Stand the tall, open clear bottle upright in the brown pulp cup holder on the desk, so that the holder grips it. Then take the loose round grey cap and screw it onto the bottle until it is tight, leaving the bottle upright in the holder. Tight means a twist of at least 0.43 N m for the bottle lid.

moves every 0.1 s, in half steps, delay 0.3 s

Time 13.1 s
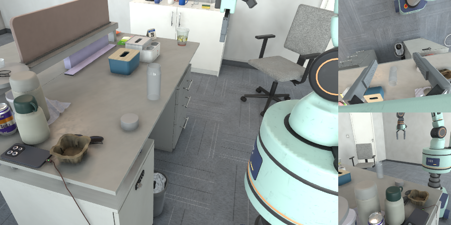C534 R554566472498600499475499403080e591456404

hold
R492504505
R476512513
R454524526
R431538539
R414548550
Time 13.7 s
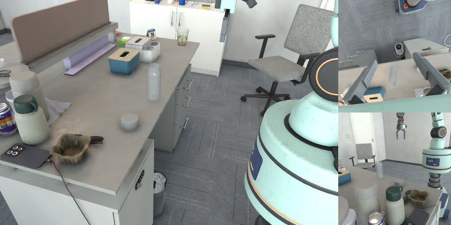C534 R554566472498600499475499403080e590456405

R403554556
R398556559
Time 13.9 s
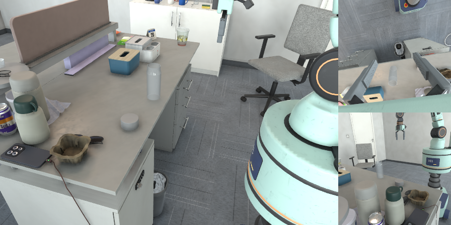C534 R550568474498600499475499403080e586458409

R396556558
R396556558
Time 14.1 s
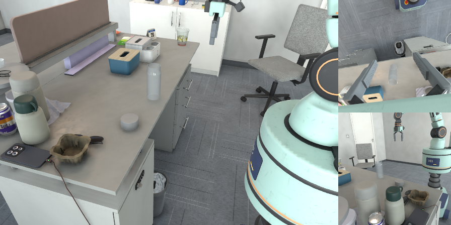C534 R542572478499600499475499403080e580461415

R396556558
R398558559
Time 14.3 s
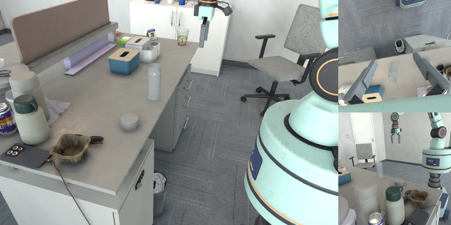C534 R534577483499600499475499403080e573466421

R398562559
R400564559
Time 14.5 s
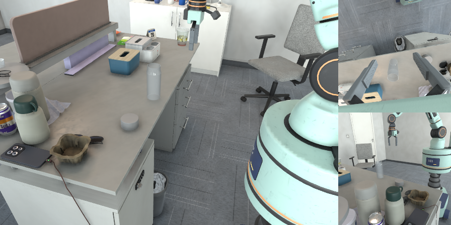C534 R525582488499600499475499403080e566472427

R400566559
R405566557
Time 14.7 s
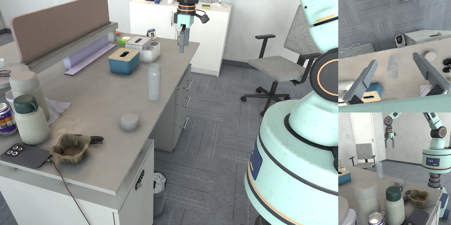C534 R516586492499600499475499403080e560478432

R409566552
R423562542
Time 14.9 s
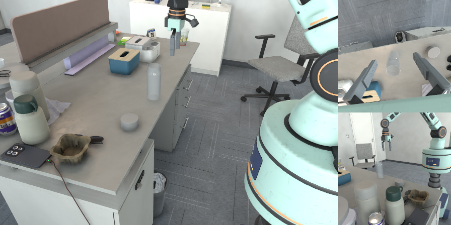C534 R508592497499600499475499403080e554486437

R440552531
R463536521
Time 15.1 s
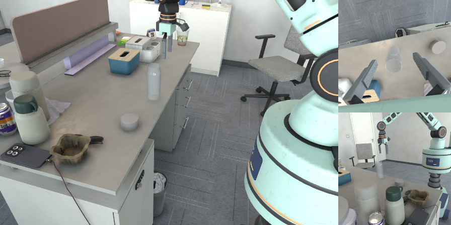C534 R500598502499600499475499403080e548494441

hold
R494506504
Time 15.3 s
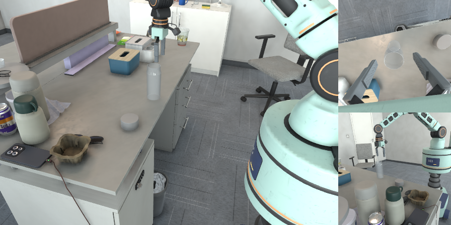C534 R493603506499600499475499403080e544502444

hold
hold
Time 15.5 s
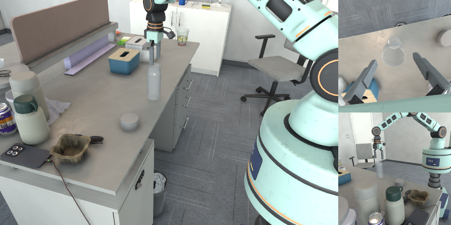C534 R490606507499600499475499403080e543505446

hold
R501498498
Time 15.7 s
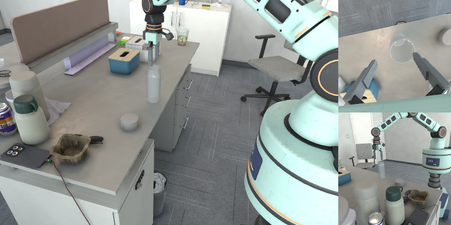C534 R490607507499600499475499403080e543505446

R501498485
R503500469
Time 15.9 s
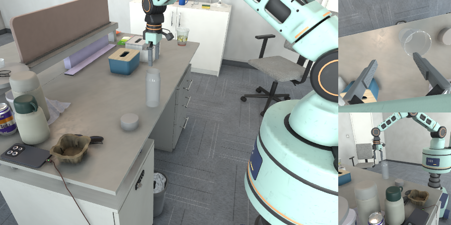C534 R490607507498600499475499403080e543505446

R502500448
R501500432
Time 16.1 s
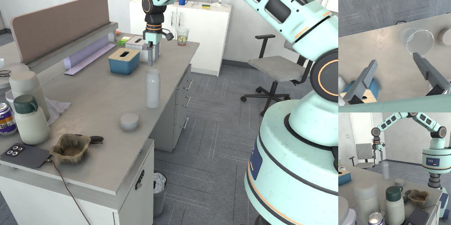C534 R490607507498600499475499403080e543505445

R499500432
R500500442
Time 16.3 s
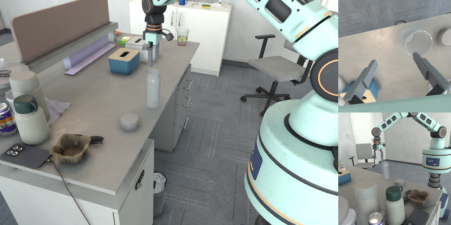C534 R490607505498600499475499403080e543502443

R500500464
hold
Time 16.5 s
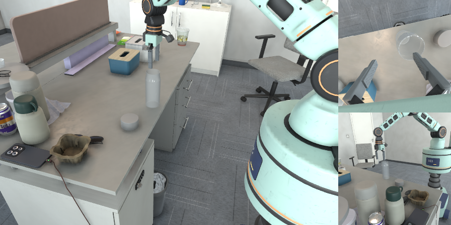C534 R490607499498600499475499403080e543499440

hold
hold
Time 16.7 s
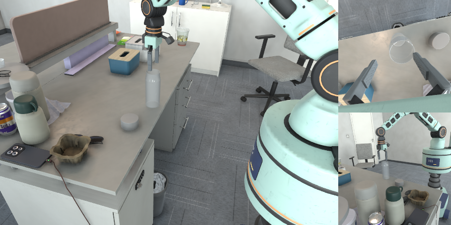C534 R490607494498600499475499403080e543496438

R499512496
R497526490
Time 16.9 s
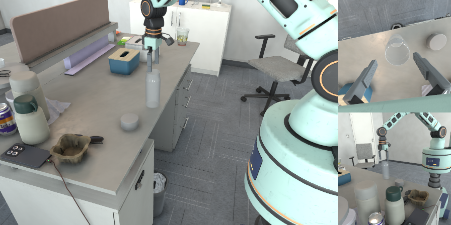C534 R490607493498600499475499403080e543496438

R497548490
R498562495
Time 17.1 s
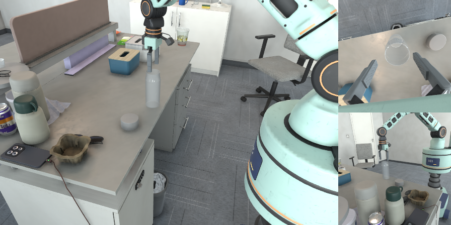C534 R490607493498600499475499403080e543496438

R501572498
R500574500
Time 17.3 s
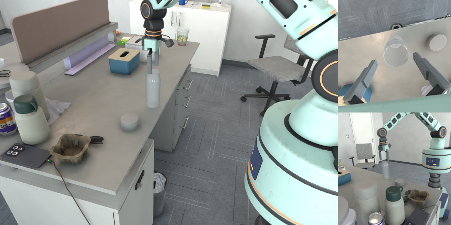C534 R489611492498600499475499403080e542498438

R500564500
R500548500
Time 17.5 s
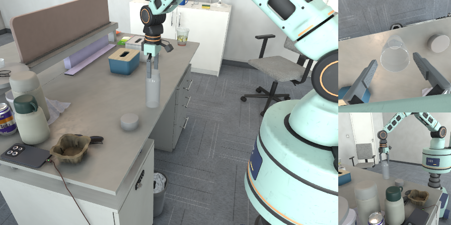C534 R489617492498600499475499403080e540501439

R502530501
R500516500
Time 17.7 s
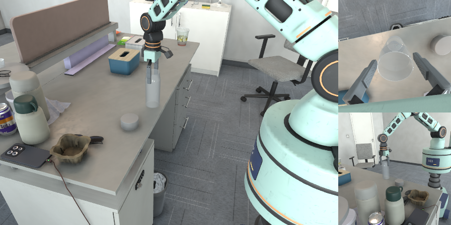C534 R489623492499600499475499403080e539504441

hold
hold
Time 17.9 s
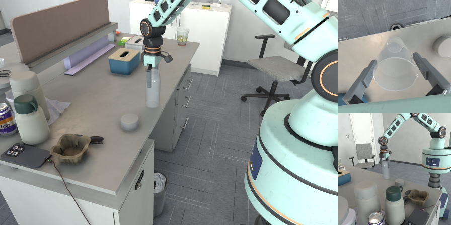C534 R489626492498600499475499403080e538506441

hold
R500498500500500500476
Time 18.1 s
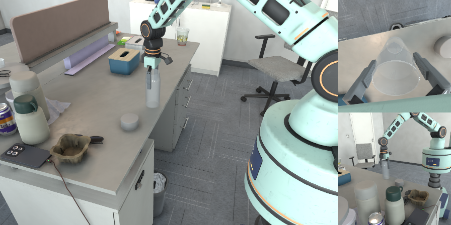C534 R489627492498600499475499403080e538507442

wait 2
R503500499
hold
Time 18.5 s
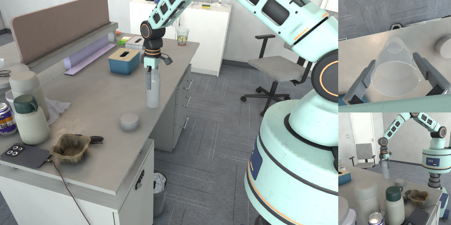C534 R489627492498600499475499403080e538507442

hold
hold
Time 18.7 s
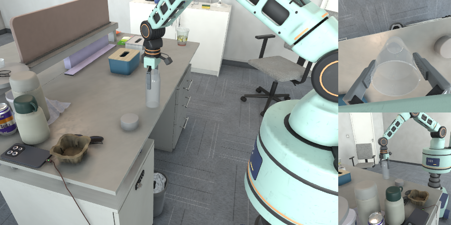C534 R489627492498600499475499403069e538507442

hold
R500478500500498500500
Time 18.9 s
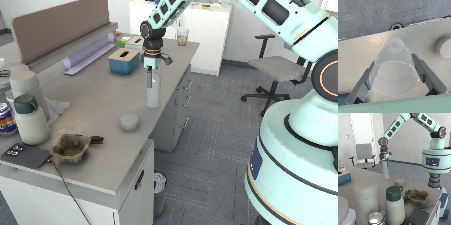C534 R489627492498600499475499403069e538507442

R499456497500496500500
R491420490500492500500
R482400474500488500500
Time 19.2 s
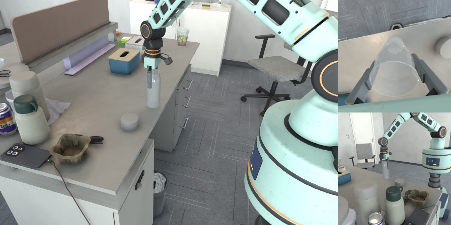C534 R489627492498600499475499403069e538506442

R462402448500480500500
R443418422500472500500
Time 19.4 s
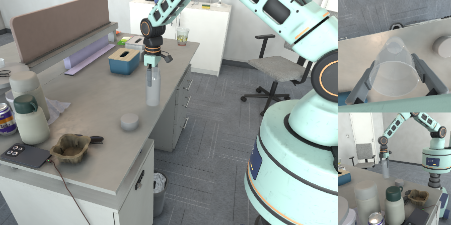C534 R489621491498600499477499403069e539503440

R429448402500466500500
R422470393500464500500
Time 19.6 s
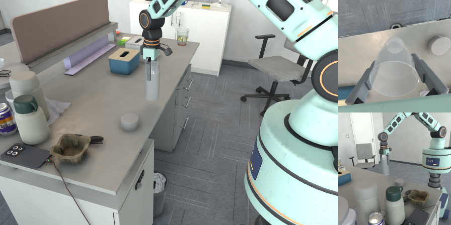C534 R487612488498600499481499402069e541498437

R419488390498464499500
R418494387500464500500
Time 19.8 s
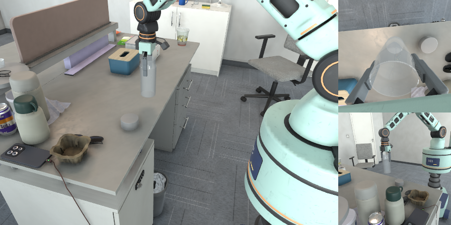C534 R482607481498600499491499400069e540495432

R415498388500464500500
R417500389500462500500
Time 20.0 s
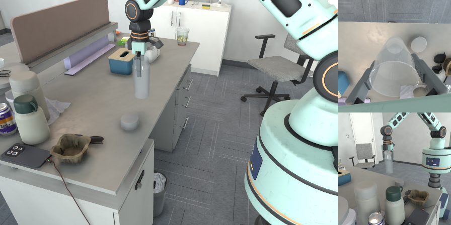C534 R475606472499600499501499400069e538494428

R417498389500462500500
R419500388500464500500
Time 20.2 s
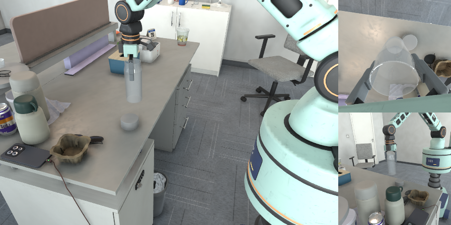C534 R469606462499600499511499401069e535495424

R418498387499464502500
R417500389499464502500
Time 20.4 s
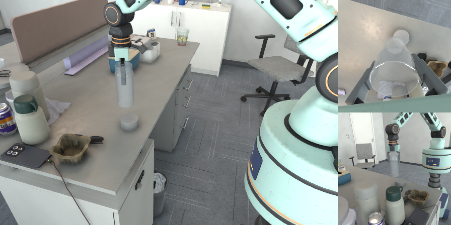C534 R462606453499600499522499403069e532496420

R416498391499464502500
R419498390500464500500
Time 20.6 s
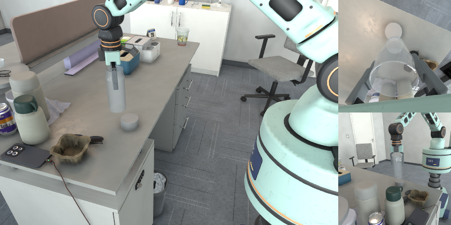C534 R455606444499600499532499405069e528498416

R419498390500464500500
R419504388500462500500
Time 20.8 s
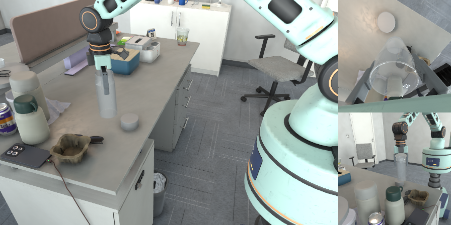C534 R449606435499600498542499409069e525500413

R420512392500464500500
R424520398500466500500
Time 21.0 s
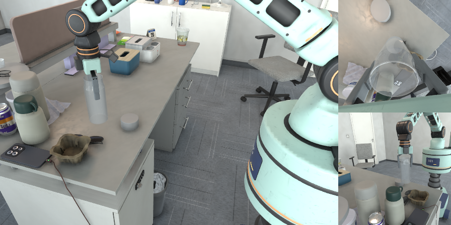C534 R442606426499600498552499414069e522504409

R439524416499472502500
R455524437499478502500
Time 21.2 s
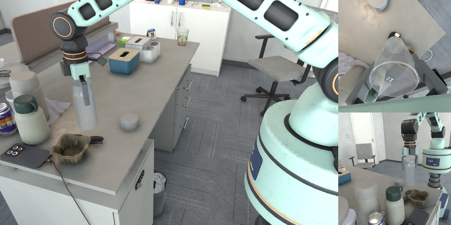C534 R435606417500600498561499421069e518509405

R475516463
R489508483
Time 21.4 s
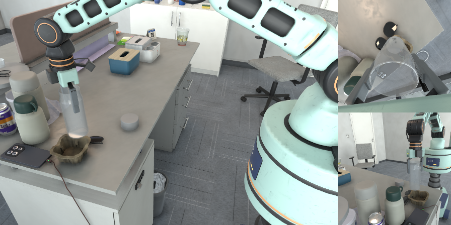C534 R430608409500600498568499426069e514515401

R498502495500498500500
hold
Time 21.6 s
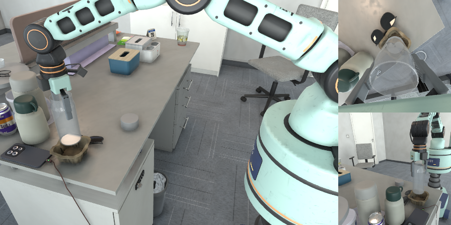C534 R427610406500600498571499430069e512519399

hold
hold
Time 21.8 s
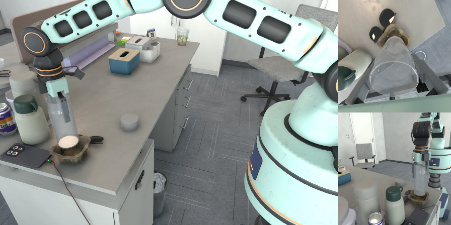C534 R426611405500600498572499430069e512519399

R506512506
R511528510
R511546510
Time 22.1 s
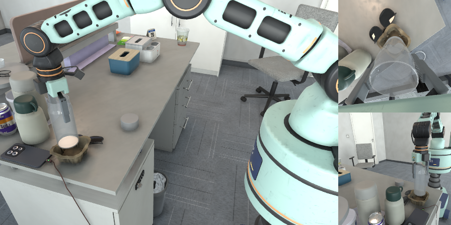C534 R426611405500600498572499430069e512519399

R507556505
R502554501
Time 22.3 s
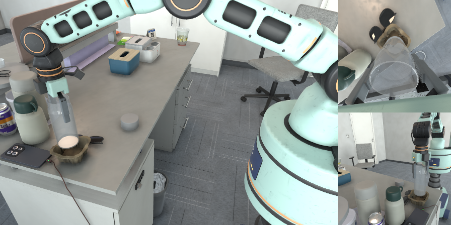C534 R427612405500600498572499431069e512520399

R500548500
R500538500
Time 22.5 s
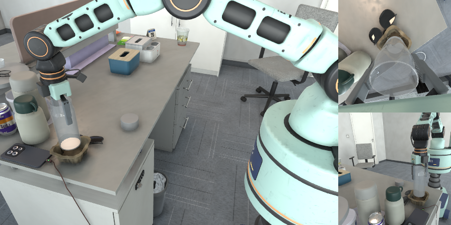C534 R428616406500600498572499430069e512521400

R500534500
R501524498
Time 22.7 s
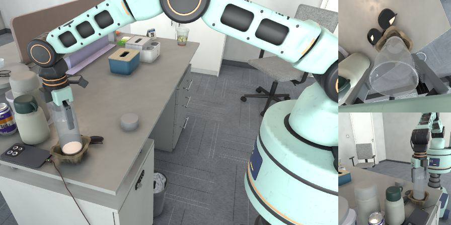C534 R428621406500600498572499430069e511524400

hold
hold
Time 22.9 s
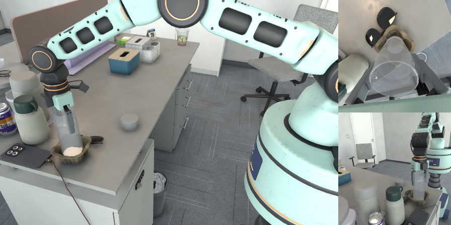C534 R428624406500600498572499430069e510526400

hold
R500500500500500500500
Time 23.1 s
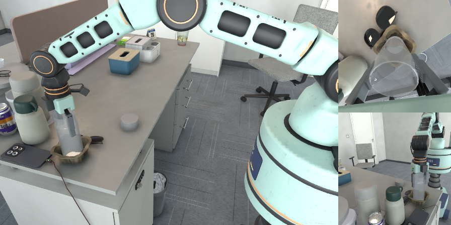C534 R427626406500600498572499430069e510526400

hold
hold
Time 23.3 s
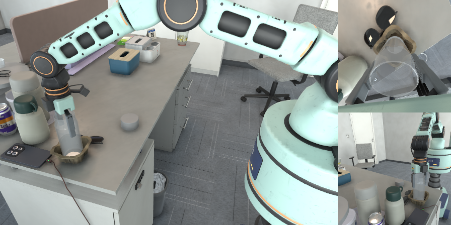C534 R427626406500600498572499430069e510526400

hold
R500498500
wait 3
R500498500500500500514
R500500500
R502502501
R502504501
hold
hold
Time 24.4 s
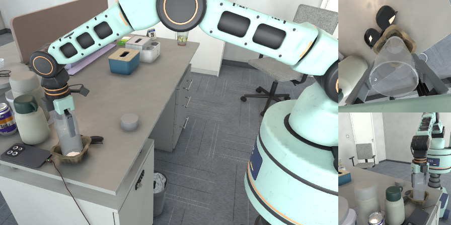C534 R427626406500600498572499430069e510526400

hold
hold
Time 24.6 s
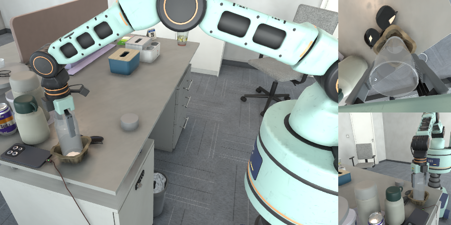C534 R428626406500600498572499430073e510527400

hold
R500496500
